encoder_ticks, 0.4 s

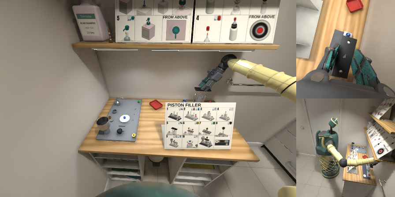R joints 105 57 79 75 120 85 -70, 848 -435 225, 3 41 -91, 100 -5 0, 45. Torso joints 629. Base. Camera 137 1 642, 79 2 -61, 3 -100 0
3241,2696,2949,2903,3411,3015,1257,45,629,0,0,2048

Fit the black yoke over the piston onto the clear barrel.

3222,2701,2942,2912,3407,2989,1249,35,630,0,0,2048
